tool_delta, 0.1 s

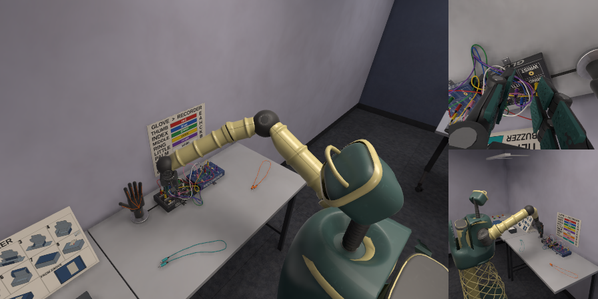R -249 961 990, -3 95 31, -99 1 -11, 34. Base. Camera 1152, 2 58 82, 100 -3 0

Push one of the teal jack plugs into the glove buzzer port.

R519501492494493483500 B500500500
